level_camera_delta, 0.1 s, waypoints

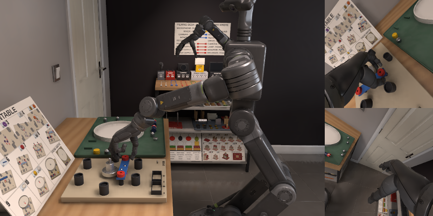R 150 170 1711, 0 100 0, -97 0 24, 96, tips 15 -12 123, 21 106 124, 4 106 125, -13 107 122, -28 104 102. L -132 456 921, -1 100 0, 99 1 -14, 36, tips 15 -21 124, 24 -72 126, 6 -72 125, -10 -40 66, -22 -39 59. Base. Camera 524, 0 28 96, 100 -1 0

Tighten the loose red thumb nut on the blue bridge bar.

R500500500500500500500 L500500500500500500491t500497500i500506500m500505500r500500500l500500500 B500500500
